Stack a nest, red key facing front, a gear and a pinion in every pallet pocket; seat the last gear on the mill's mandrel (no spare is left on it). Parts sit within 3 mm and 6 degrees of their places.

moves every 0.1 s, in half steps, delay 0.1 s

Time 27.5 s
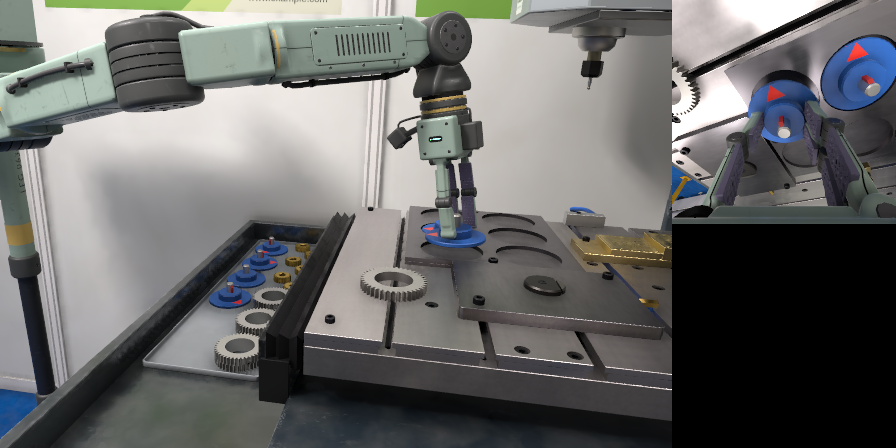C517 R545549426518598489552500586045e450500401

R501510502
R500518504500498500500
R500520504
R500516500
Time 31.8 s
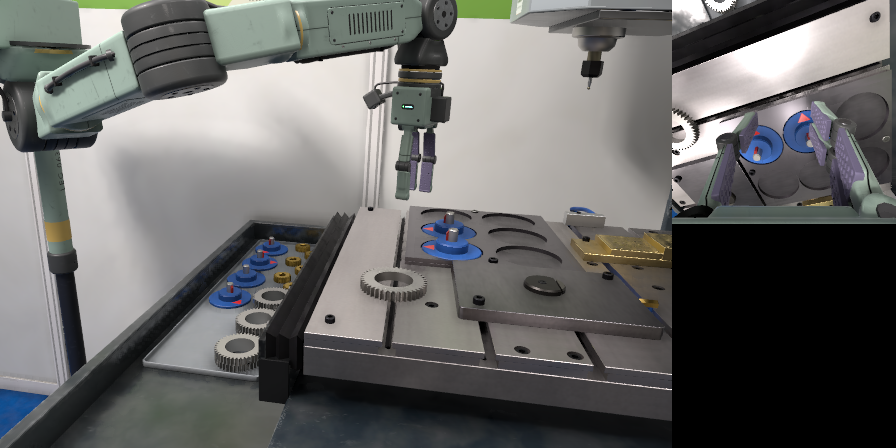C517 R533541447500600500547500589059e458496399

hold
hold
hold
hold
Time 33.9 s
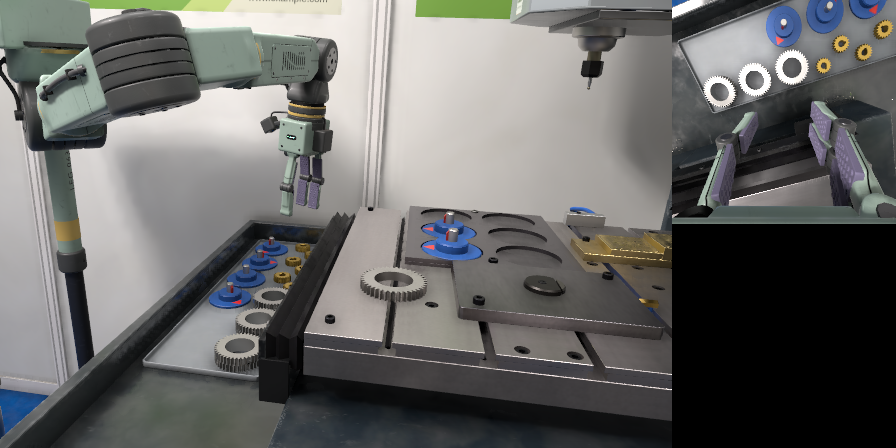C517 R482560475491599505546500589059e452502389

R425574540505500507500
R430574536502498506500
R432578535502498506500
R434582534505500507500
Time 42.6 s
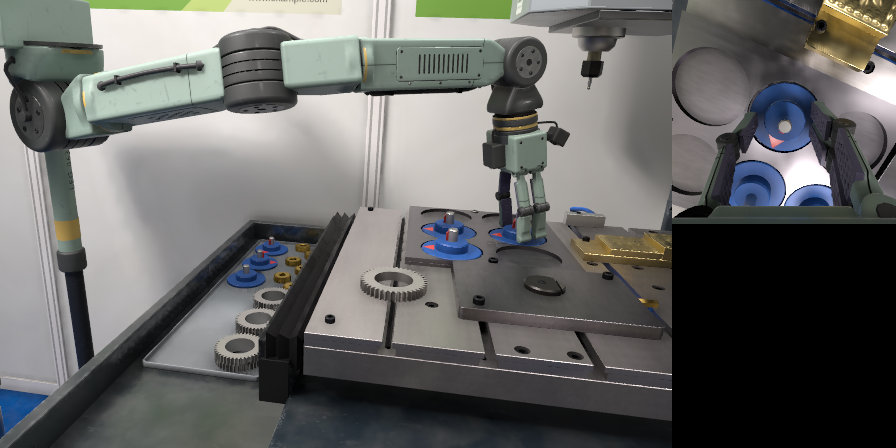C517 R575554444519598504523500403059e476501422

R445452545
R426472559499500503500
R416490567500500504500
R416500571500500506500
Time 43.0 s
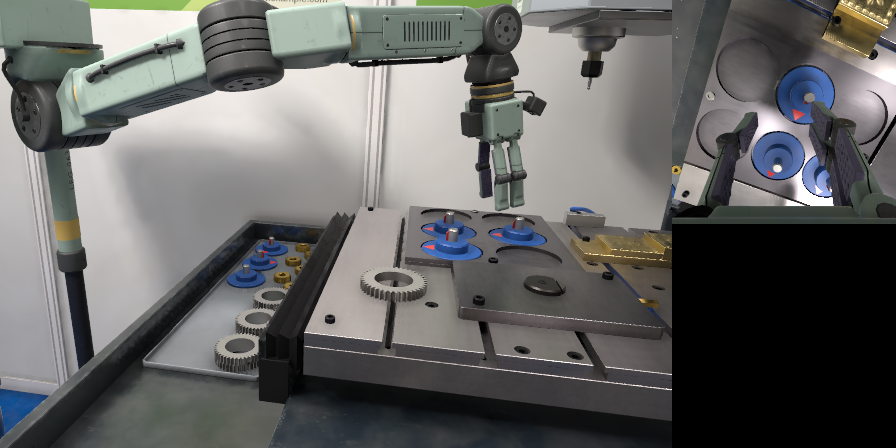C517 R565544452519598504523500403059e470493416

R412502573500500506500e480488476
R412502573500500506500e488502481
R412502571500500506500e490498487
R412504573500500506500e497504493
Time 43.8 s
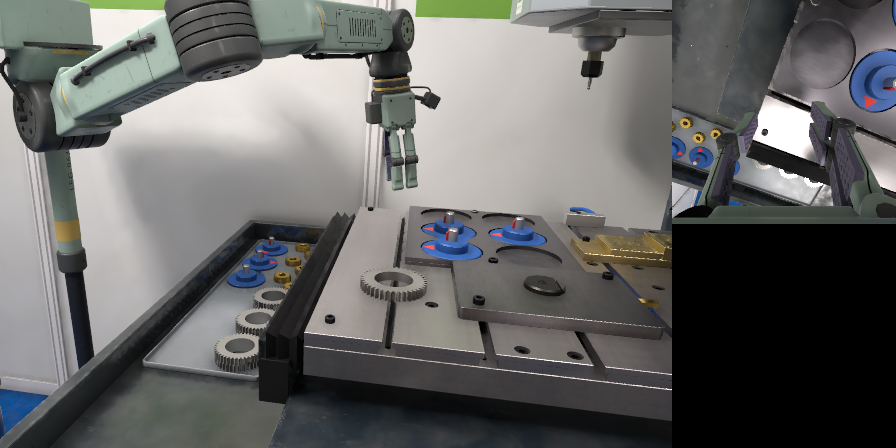C517 R528545482513599503522500402059e465490409

R412522573500502506500e512498521
R415528569500502506500e515498527
R419532568500500504500
R420538565500500504500
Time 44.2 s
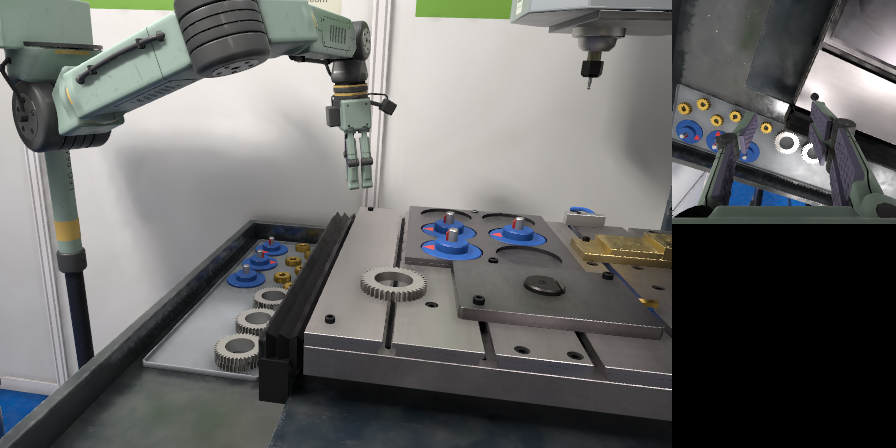C517 R510550497510600502521500402059e467489413

R422542564500500506500
R422550564500500506500
R423556562500500504500
R428560558500500504500
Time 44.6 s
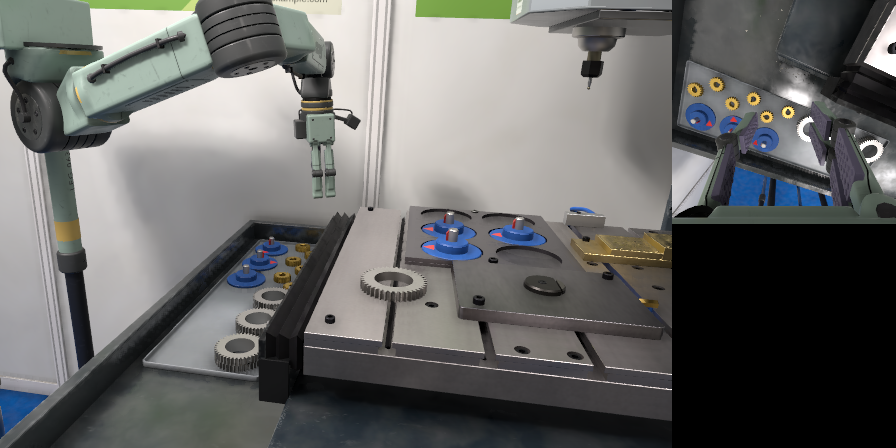C517 R493559510506600501521500402059e472490421

R430566557500500504500
R432570556500500504500
R433570554500500504500
R435574553500500504500
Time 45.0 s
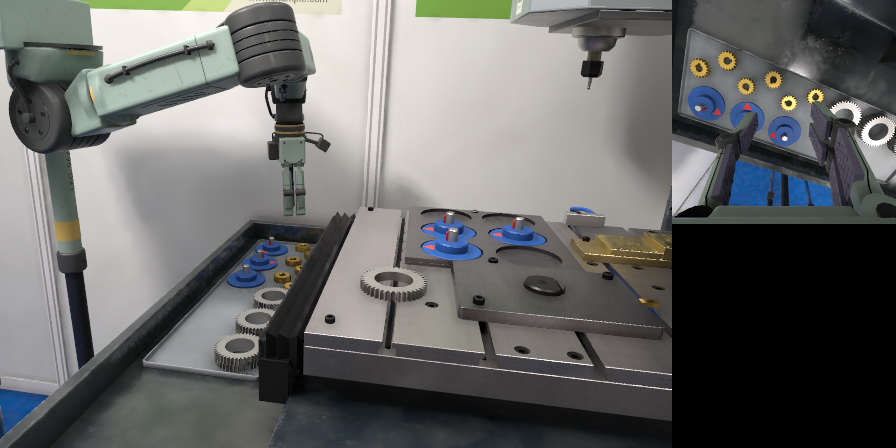C517 R478573522504600500521499402059e478494434

R439574552501500504500
R443576546501500504500e520550563
R449574541
R464564529501500502500
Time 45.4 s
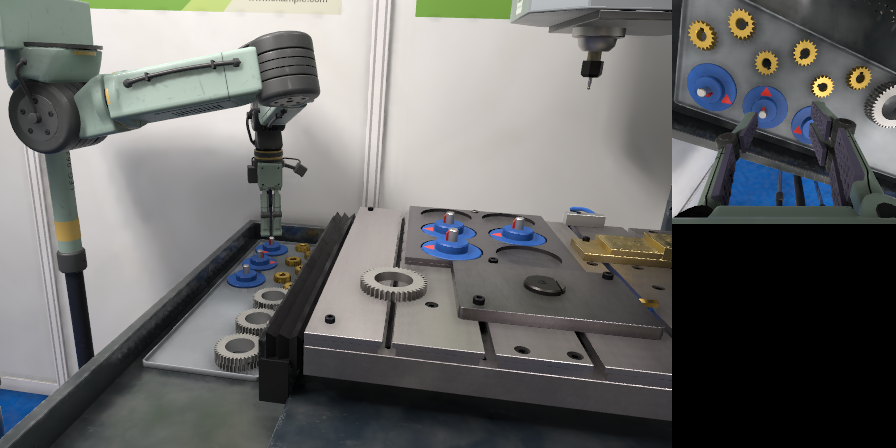C517 R465589533501600500521500402059e483502448

R479548517
R491526505
hold
R500500500
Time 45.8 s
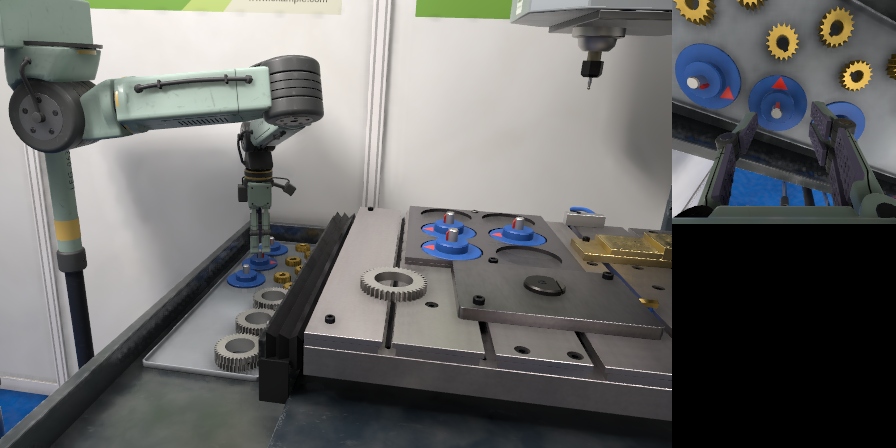C517 R459599537500600500521500402059e484509455

hold
R501502502
R501516508
R501532514
R501540513
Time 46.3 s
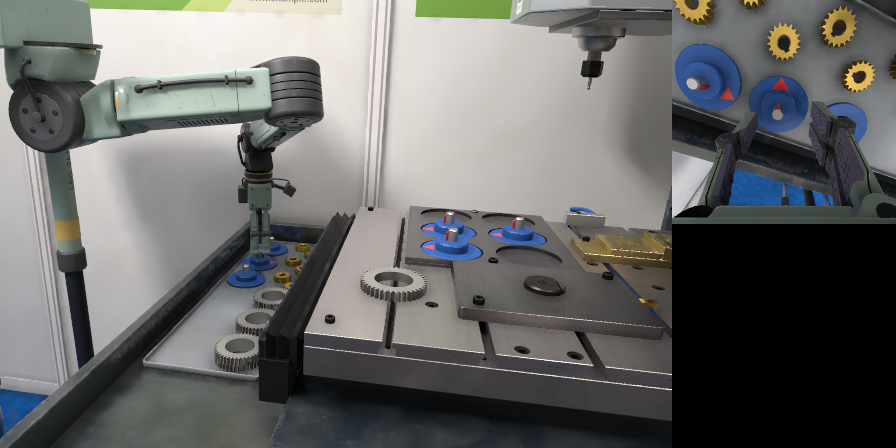C517 R459601538500600500521500402059e484511457

R500538504
R500526500
R500512500
hold
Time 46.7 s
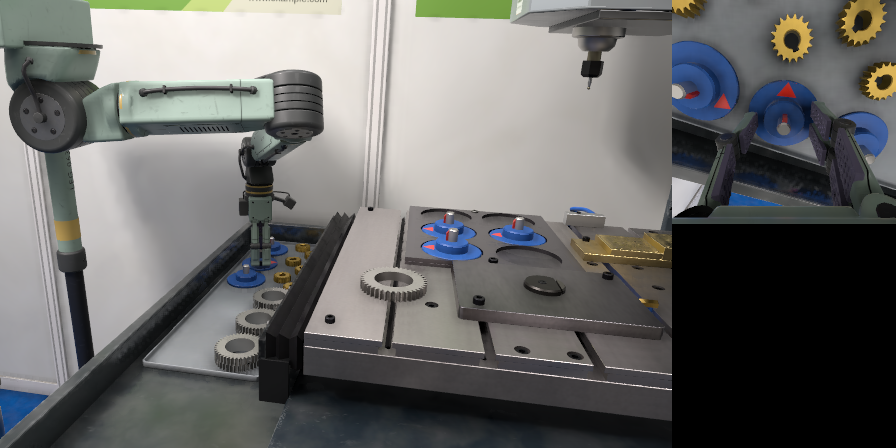C517 R459608539500600500521500402059e484514459

R500502500
R500500500500500500475
hold
R500500500
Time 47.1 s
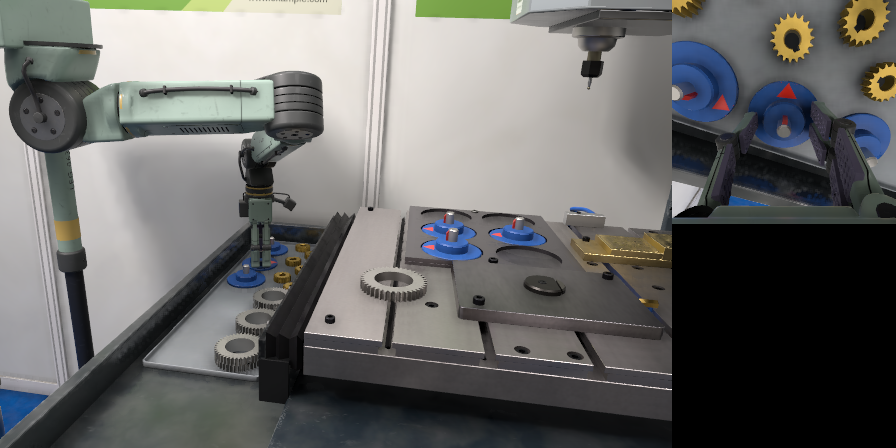C517 R459609539500600500521500402059e484514459

hold
hold
hold
hold
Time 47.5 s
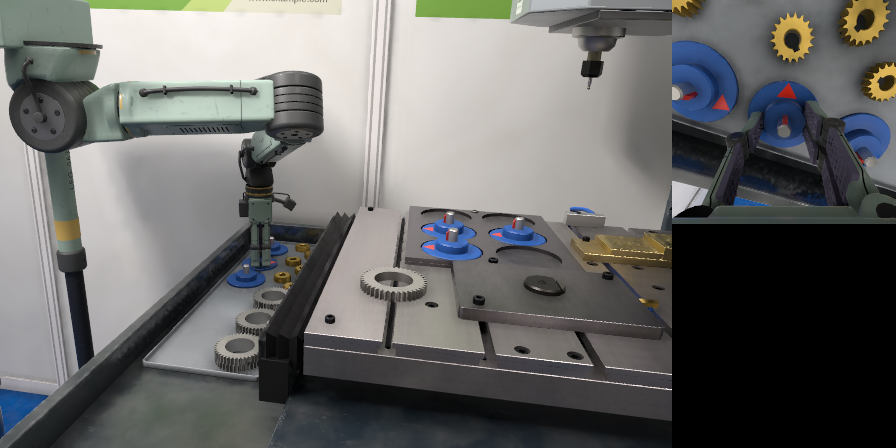C517 R459609540500600500521500402046e484514459

hold
R502476499
R503450497500498500500
R516424487500486500500
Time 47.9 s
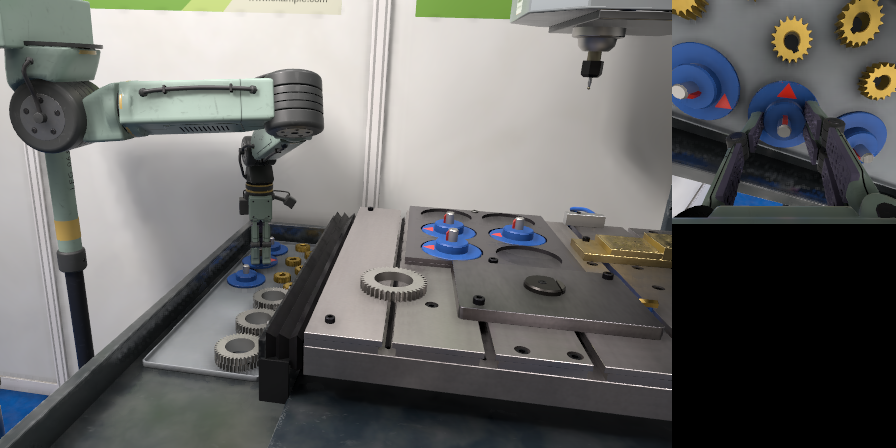C517 R460605539500600500521500402045e484514459

R532414477498470501500
R545412467499452503500
R551414461499438503500
R555420459498432501500
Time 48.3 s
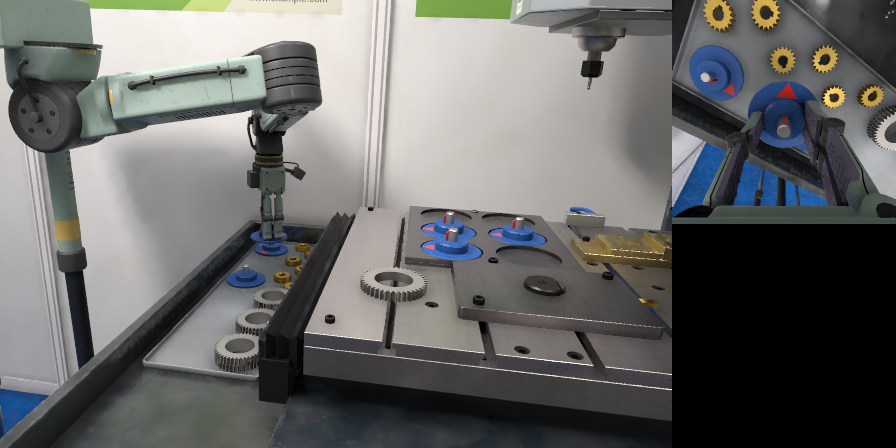C517 R467588534499600500545500411045e483504450

R555422459498430501500
R555426459498432501500
R557430459498432501500
R564434454498430501500
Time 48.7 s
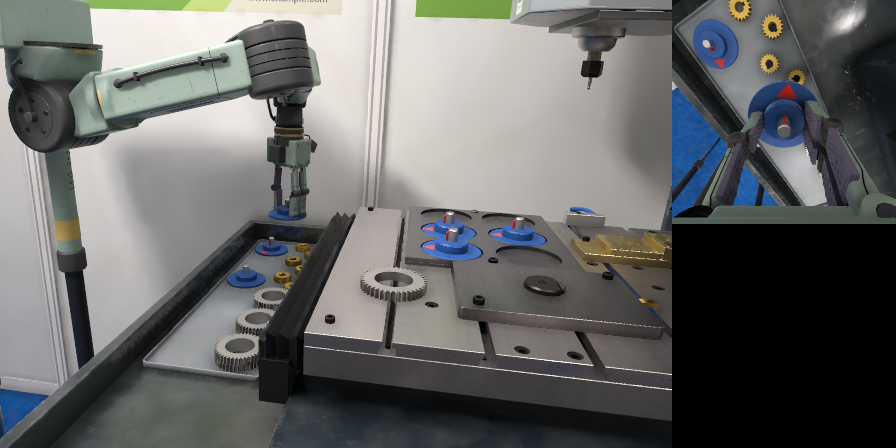C517 R479571525499600499583500445045e480498438

R565442451496430501500
R570446449496428501500
R573454446497428499500
R575464445497432499500
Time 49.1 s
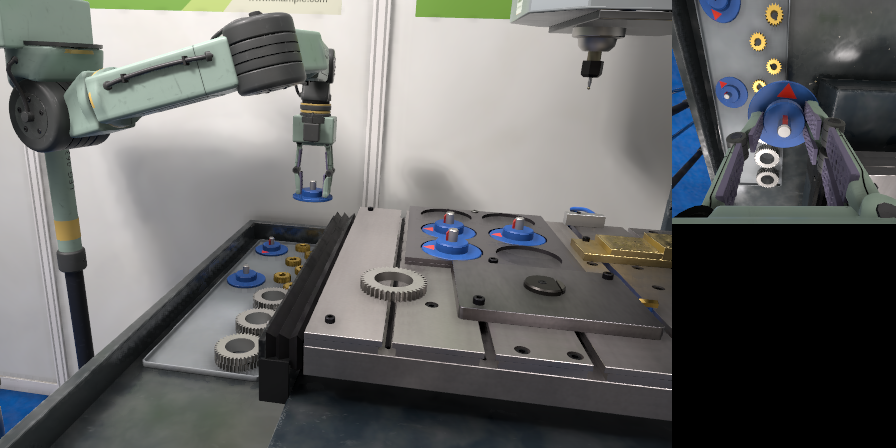C517 R493559515499600497600501493045e477496429

R576468443497432499500
R580472441497430499500
R578480442499430498500
R580484441499430498500
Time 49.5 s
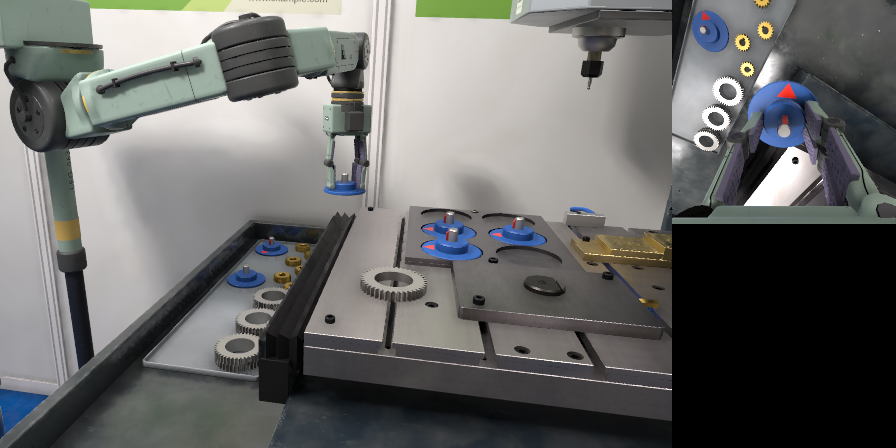C517 R512552501501600497588500548045e475498421

R580486441497430497500
R582490440497430497500
R582494440499430496500
R581498439499430496500
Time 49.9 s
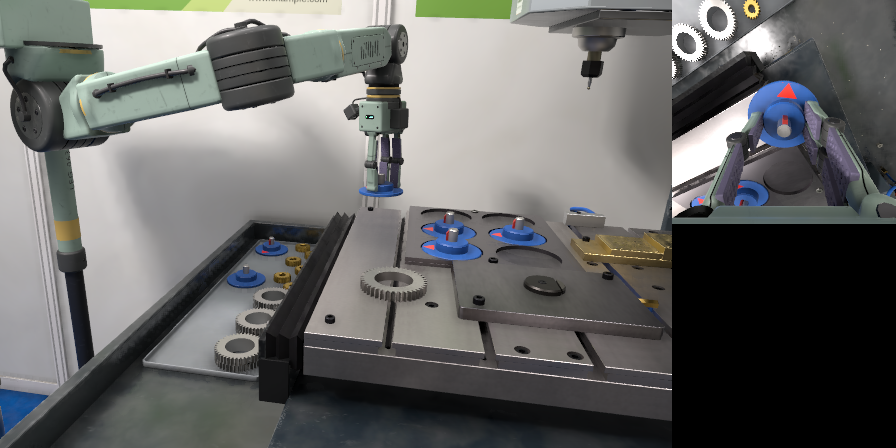C517 R527550491504600497559500581045e474500418

R583500438499430496500
R584504440499440496500
R579506444499452498500
R564504454499468498500
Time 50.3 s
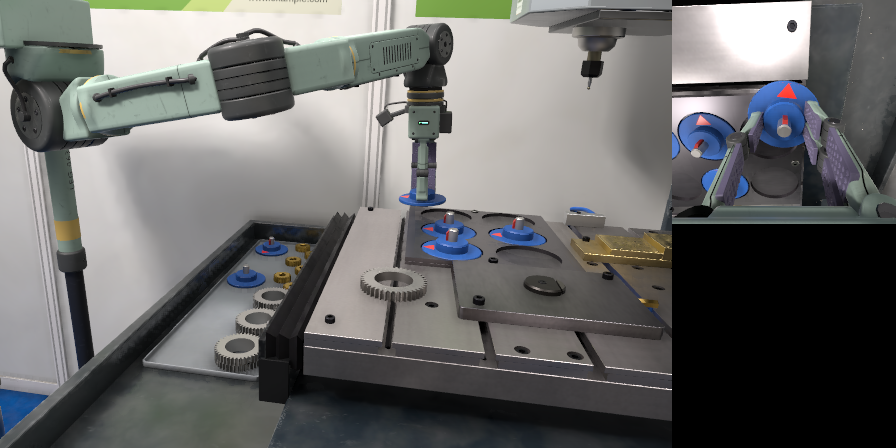C517 R544550478506600499516500599045e474503418

R547502467499482498500
R524500484
hold
hold
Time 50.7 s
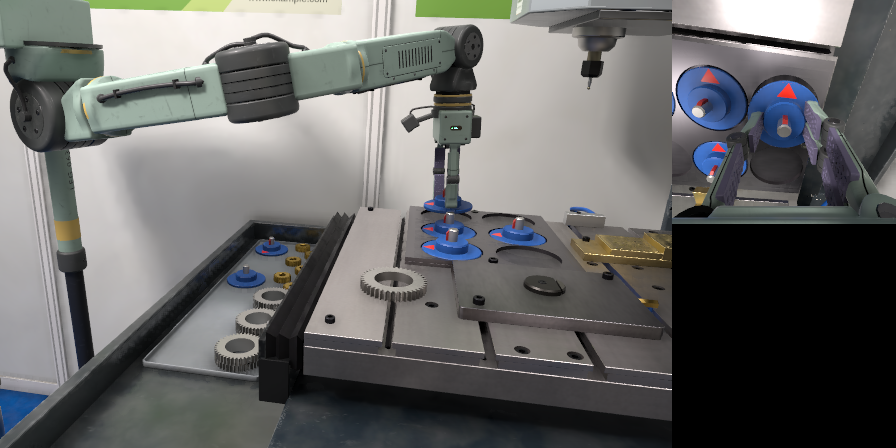C517 R553551471506600500504500600045e476504420

hold
R500506500
R501514502
R501518502
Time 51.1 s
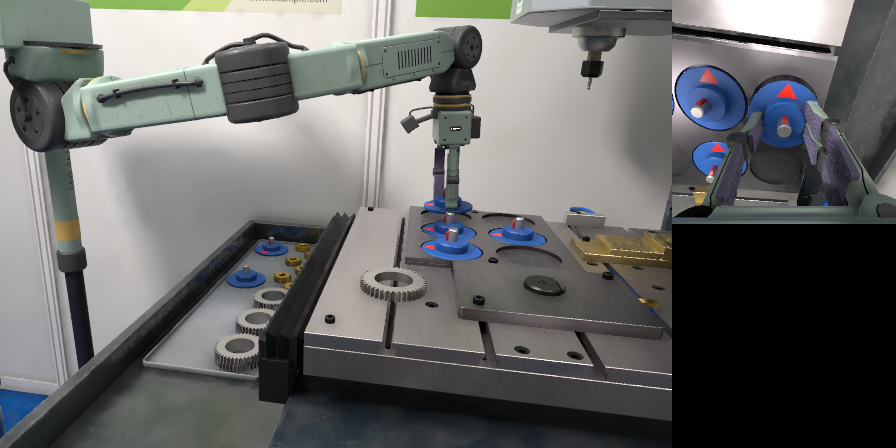C517 R553552472507600500504500600045e476505420

R500514500
R496512500
R494510500
R496508500500500504500
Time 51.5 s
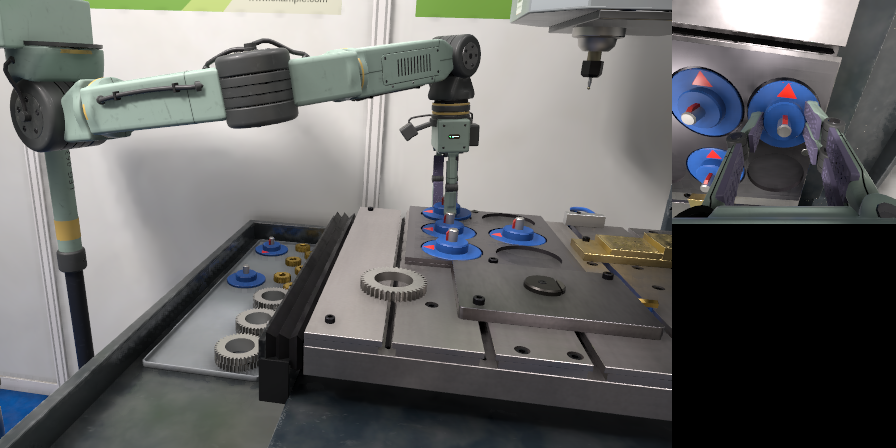C517 R552555472507600500504500600045e476506419

R500504500501500508500
R503504501500500511500
R503506501499500509500
hold
